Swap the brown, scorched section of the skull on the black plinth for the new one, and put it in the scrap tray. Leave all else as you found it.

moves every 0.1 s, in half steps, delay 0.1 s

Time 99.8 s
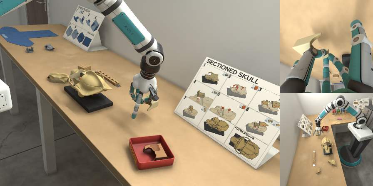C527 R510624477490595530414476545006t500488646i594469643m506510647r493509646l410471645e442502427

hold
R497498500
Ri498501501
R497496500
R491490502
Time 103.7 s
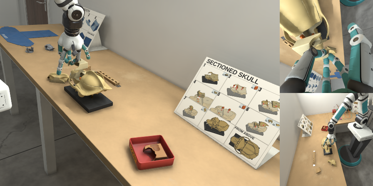C527 R427600507485595528417473548006t500488646i589471645m506509647r494509646l411471645e394473426

hold
hold
R503506498498502504500
R503516498494502509500
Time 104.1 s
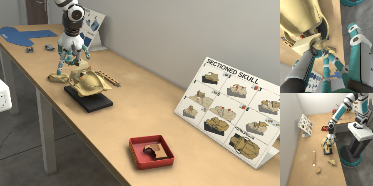C527 R427600506484595528417472549006t500488646i589471645m506509647r494509646l411471645e394473426

R503520498494502509500
R504518499495502506500
R503514498494502505500
R502512496496500501500
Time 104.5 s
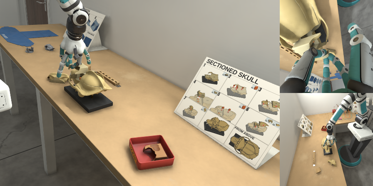C527 R428605506479595523420470552006t500488646i589471645m506509647r494509646l411471645e399476432

R502512496497500500500
R500512497
R499512498
R499510498
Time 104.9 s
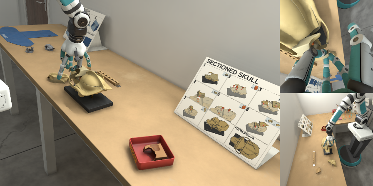C527 R428608506479595521420471552006t500488646i589471645m506509647r494509646l411471645e400477434

R499506498
R499506498501500502500
R499508498503500500500
R500510497
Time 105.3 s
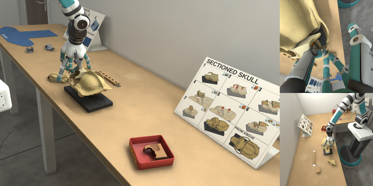C527 R428610507478595522420470552006t500488646i589471645m506509647r494509646l411471645e401477435

R499510496503500500500
R499508496
R500504497502500499500
R500500497502500499500
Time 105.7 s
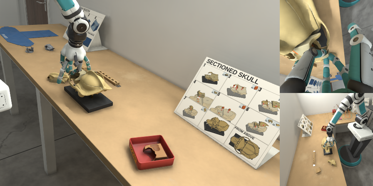C527 R428612507478595523420469552006t500488646i589471645m506509647r494509646l411471645e401478435

hold
hold
R503498498502500499500
R503500498503500498500
R502504499505500496500
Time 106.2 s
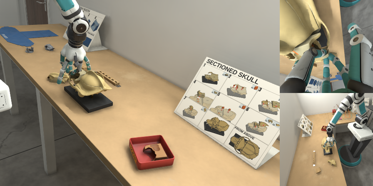C527 R428612507479595524420469551006t500488646i589471645m506509647r494509646l411471645e401478435

R500504497504500495500
R499506496502500496500
R499506496503500498500
R499506496
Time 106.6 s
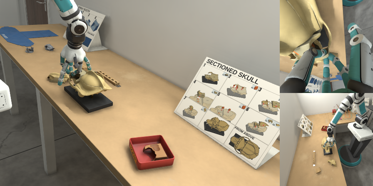C527 R428614507482595526419470551006t500488646i589471645m506509647r494509646l411471645e401478435

R499504496
R499504496
R500504497
R500504497
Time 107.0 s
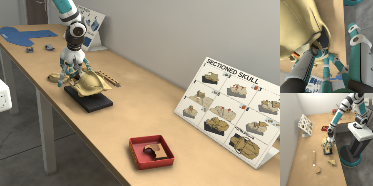C527 R428615507482595527419470550006t500488646i589471645m506509647r494509646l410472645e402478436

hold
hold
hold
Rt501513493m494488493r507492494
Rt500501500m500499500r500499500l499500500
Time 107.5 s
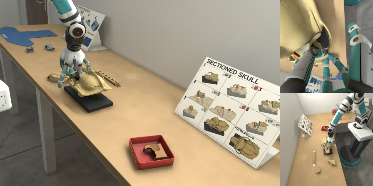C527 R428616507483595528419470550006t500488646i589471645m506509647r494509646l410472645e402478436

R500500497t500499500m500501500r500501500l500501500
Rl501500500
Rt500500499m501500499r500501499l501500500
Rt500500499m501501499
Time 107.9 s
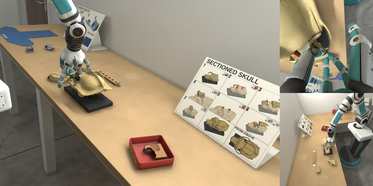C527 R428616507483595528419470550011t500485647i589471645m507511647r493510647l409473645e402478436

Rt500496499i502500499m503504500r498504500l499499500
Rt500491499i512496494m506508499r495507500l492496495
Rt500491500i513496492m506508500r495507501l485493490
Ri513496492m504505500l486493490
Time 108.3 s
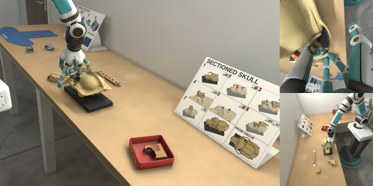C527 R428616507482595527419470550022t500479646i596469642m511515646r490514646l405471642e402478436

Rt500499500i512496491r497503500l487494490
Rt500501500i510497492l491497493
Ri507497494r499501500l494498495
Ri504498496
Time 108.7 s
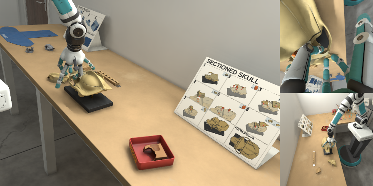C527 R428616507482595527419470550030t500477646i609465632m514519647r487518646l390464631e402478436

hold
Rl499500499
R498494497i501500499
R496490495
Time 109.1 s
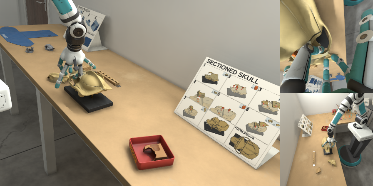C527 R428616507482595527419470550030t500477646i612463629m514519647r486519647l388463629e402478436

R496482495
R499470496
R502462496499500498500
R508458497495502496500
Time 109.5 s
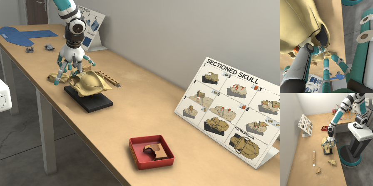C527 R428610506483595527419471550030t500477646i613463629m514519647r486519647l387463629e399476432

R512464496491504494500
R520474497486506488500
R526484498481506484500
R529486499480506483500
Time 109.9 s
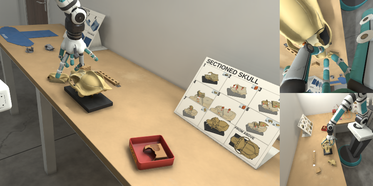C527 R431605506490598519419480555030t500477646i613463629m514519647r486519647l387463629e397475431

R526488498482508486500
R522490496486506488500
R516492495490504490500
R509494496492502493500
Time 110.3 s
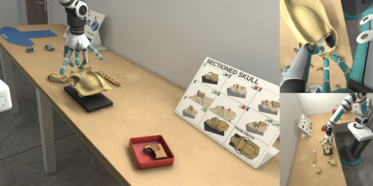C527 R437603505501600506421497561030t500477646i613463629m514519647r486519647l387463629e396476433

R503496498495502496500
R502498499
hold
R502498496
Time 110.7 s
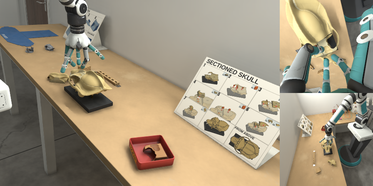C527 R438602505502600504421499562030t500477646i613463629m514519647r486519647l387463629e396476434

hold
hold
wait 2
R497496500500504500500t500496500m502503500r498503500
R492492503499510498500t500493500m504506500r496506500
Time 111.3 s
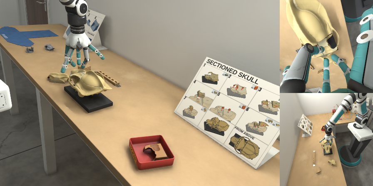C527 R438602505502600504421499562030t500477646i613463629m514519647r486519647l387463629e396476434

R486488508499516498500t500490500m506508500r494508500
R481486511498522501500t500489500m507509500r493509500
R479484515498530501500t500489500m507510500r493510500
R474484519498536501500t500489500m507510500r493510500
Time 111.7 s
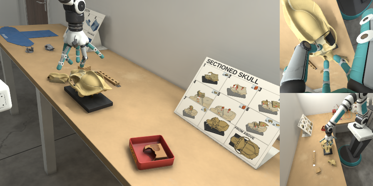C527 R435600507503600503429500570049t500467646i613463629m519526646r481526647l387463629e395476435

R467486526497542500500t500489500m507510500r493510500
R463490527497548500500t500489500m507510500r493510500
R458492534497554500500t500489500m507509500r493509500
R453496534497560500500t500493500
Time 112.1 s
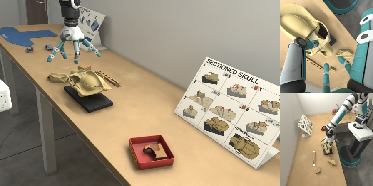C527 R427598514504600499459502591080t500451646i613463629m528539647r472539647l387463629e392477438

R451498538496564498500
R450498540496564498500
R450498540496566498500
R450498540496566495500
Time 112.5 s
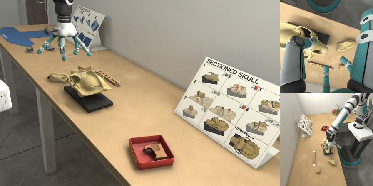C527 R417597523504600494506506600091t500446646i613463629m532543647r468543647l387463629e389480446

R450498540496566495500
R450500540498566494500
R453506537497564492500
R455514533497558492500
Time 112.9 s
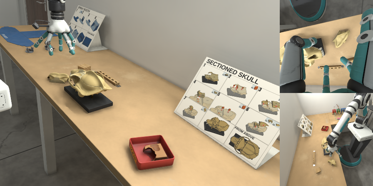C527 R406598532504599489553507584091t500446646i613463629m532543647r468543647l387463629e386485454

R460532530498552494500
R463550527498548494500
R469568523498540494500
R474576519499534496500
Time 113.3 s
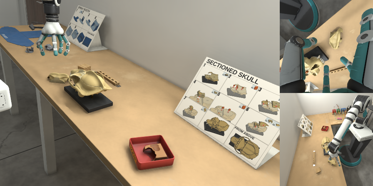C527 R397607540504599484582506558091t500446646i613463629m532544647r468543647l387463629e384494463

R481568514500526497500
R485554511500520497500
R489536505500514497500
R494520502502508499500
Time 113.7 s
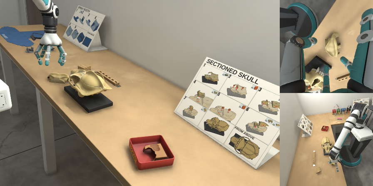C527 R393620543504598482590504543091t500446646i613463629m532544647r468543647l387463629e383501469

R497508500
hold
hold
R500498497
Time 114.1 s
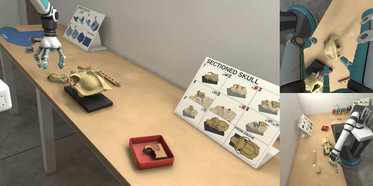C527 R392623544504598483592503539091t500446646i613463629m532544647r468543647l387463629e383502471

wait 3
R508506497
R516516495
R526528495500502500500
R534536495
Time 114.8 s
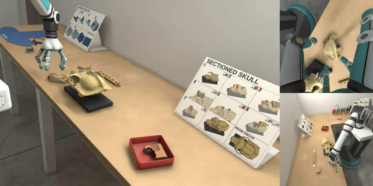C527 R395626543504598483592503539091t500446646i613463629m532544647r468543647l387463629e384503472

R529536496
R521534495
R512528496
R506524495
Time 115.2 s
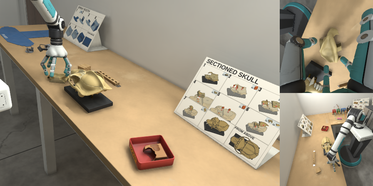C527 R401635543504598482592504539091t500446646i613463629m532544647r468543647l387463629e387509475

R503516498
R502512499
R500506497
R500502497
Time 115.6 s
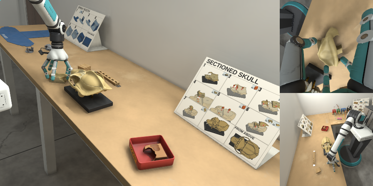C527 R401638543504598482592503539091t500446646i613463629m532544647r468543647l387463629e387511476

hold
R500498497
hold
hold
R500498497
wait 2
Rt500503500m498497500r502497500
R499496498t500505500m497496500r503496500
Rt500505500r503496500
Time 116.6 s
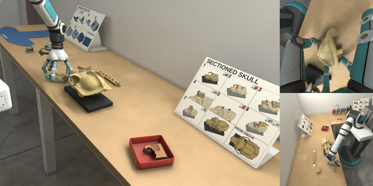C527 R401638543504598483592503539087t500449647i613463629m531542647r469542647l387463629e387511476

R500496497501500502500t500505500m497496500r503496500
Rt500505500m497496500r503496500
Rt500505500m497496500r503496500
Rt500505500m497496500r503496500
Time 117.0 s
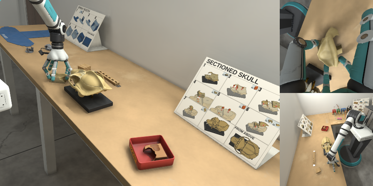C527 R401638543503598483592504539076t500455647i613463629m527537647r473537647l387463629e388511476

Rt500505500m497496500r503496500
Rt500501500m499499500r501499500
Rt500504499i498501502m497497499r503497499l502501502
R499494496t500508498i495502504m495494498r505494498l505502505
R499490496t500509498i494502505m495493498r506493498l506502505
R499482498t500510497i494502505m494493498r506492498l506502505
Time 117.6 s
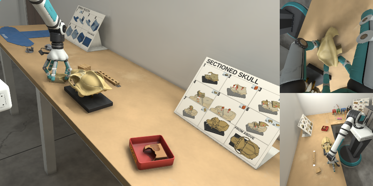C527 R401637543503598483592504539072t500457647i610464631m527536647r473536647l390465632e388510475

R500476497i494502505l506502505
R500464497i494502505l506502505
R500454497i494502504r507492498l506502504
R500452497t500508498i494502504m493494498l506502504
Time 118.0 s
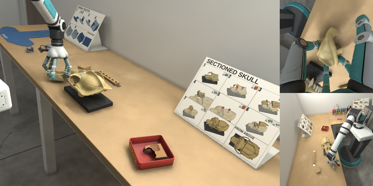C527 R401633543503598483592504539071t500458646i604466637m526535646r473536647l396466637e387508474

R500458497i493502504l507502504
R500468497i493502504m493495498l507502504
R500476497i493502504r507492497l507502504
hold
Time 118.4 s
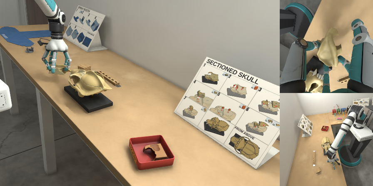C527 R401624543503599483592504539071t500458646i595469642m526535646r473536647l405469642e387503471

Ri495502503l504501502
hold
hold
R502484496500498500500
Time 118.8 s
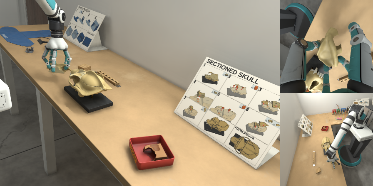C527 R401623543503598483592504539071t500458646i590471645m526535646r473536647l409471645e387503471

R504470495
R507454492500498500500
R510442490500496500500
R515426487502494499500m492496498l501500500
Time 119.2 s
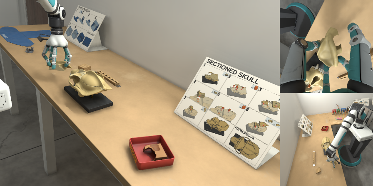C527 R402616542503598483591504540071t500458646i589471645m526535646r473536647l410471645e387498467

R519420481500490500500
R533424471501484502500
R549438462501480502500
R560454453500474500500
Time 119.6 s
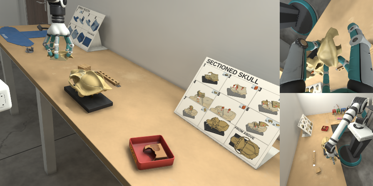C527 R406602539504599484588504547071t500458646i589471645m525535646r473536647l411471645e388491460

R565470450500470500500
R569482445500470500500
R570490443500470500500r509493498
R570494443500468500500
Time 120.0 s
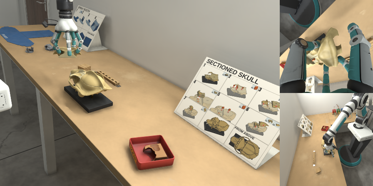C527 R422595526507599486574504567071t500458646i589471645m525535646r473536647l411471645e392483449

R571496445500468500500
R570496446502470499500
R564496448502472499500
R552498457499476498500
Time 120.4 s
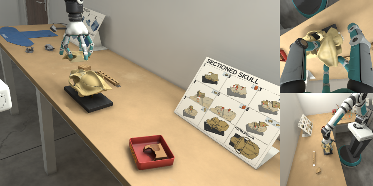C527 R438595515510599489557503582071t500458646i589471645m525535646r473536647l411471645e396479441

R542500466499480498500
R525506479
R510510490500496500500
R502508496
